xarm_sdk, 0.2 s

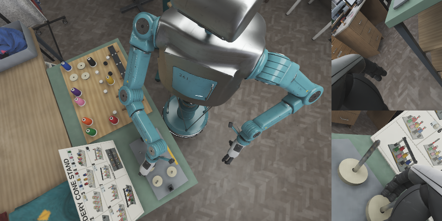R 557 -46 27, 0 0 -100, 95 -30 0, 49, tips 15 11 125, 22 75 126, 4 75 125. L 294 324 -14, 0 0 -100, -100 0 0, 96, tips 15 12 123, 21 -106 124, 4 -106 125. Base. Camera 477 44 928, -27 -15 -95, -41 91 -3
right.set_servo_cartesian([556.5, -46.3, 26.7, 179.9, 0.0, 72.7])
right.set_gripper_position(434)
right.move_thumb(15.0, 10.9, 124.5)
right.move_index(21.8, 74.5, 125.5)
right.move_middle(4.3, 75.2, 125.5)
left.set_servo_cartesian([294.3, 324.5, -14.2, -180.0, 0.0, -90.0])
left.set_gripper_position(850)
left.move_thumb(15.2, 11.9, 123.1)
left.move_index(21.2, -105.6, 124.3)
left.move_middle(4.1, -106.2, 125.3)
base.move(0.0, 0.0, 0.0)

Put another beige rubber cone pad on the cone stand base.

right.set_servo_cartesian([556.5, -46.3, 35.8, 180.0, 0.0, 73.5])
right.set_gripper_position(459)
right.move_thumb(15.0, 9.9, 124.5)
right.move_index(21.6, 76.2, 125.4)
right.move_middle(4.3, 78.2, 125.5)
left.set_servo_cartesian([294.4, 324.5, -14.3, -180.0, 0.0, -90.0])
base.move(0.0, 0.2, 0.0)
